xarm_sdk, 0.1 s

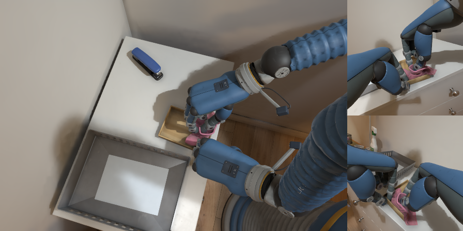R 610 238 48, -18 26 -95, 44 88 16, 0, tips 27 62 197, 30 90 198, 11 70 110, -18 66 96. L 538 252 31, 32 -4 -95, -72 -66 -21, 0, tips 26 -62 198, 30 -88 200, 11 -72 102, -19 -69 90. Camera 469 417 817, 27 -15 -95, -49 -87 0
right.set_servo_cartesian([609.5, 238.1, 48.1, 170.4, -15.9, 156.0])
right.set_gripper_position(0)
right.move_thumb(27.0, 61.7, 196.5)
right.move_index(30.1, 90.1, 198.4)
right.move_middle(10.9, 69.7, 109.8)
right.move_ring(-18.4, 65.7, 96.5)
left.set_servo_cartesian([538.2, 251.8, 31.1, -167.3, -13.8, -50.2])
left.set_gripper_position(0)
left.move_thumb(26.4, -61.8, 197.7)
left.move_index(30.1, -87.8, 200.0)
left.move_middle(11.0, -71.7, 101.6)
left.move_ring(-18.6, -68.9, 90.4)

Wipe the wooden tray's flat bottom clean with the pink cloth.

right.set_servo_cartesian([609.4, 238.2, 47.7, 170.4, -16.0, 156.0])
right.move_thumb(27.0, 60.6, 196.5)
right.move_index(30.1, 91.1, 198.4)
right.move_middle(10.9, 69.7, 104.8)
right.move_ring(-18.4, 66.7, 92.5)
left.set_servo_cartesian([538.5, 251.4, 31.3, -167.2, -13.8, -50.3])
left.move_thumb(27.5, -70.6, 195.0)
left.move_index(31.1, -80.0, 198.0)
left.move_middle(11.0, -71.7, 101.4)
left.move_ring(-18.6, -68.9, 90.3)
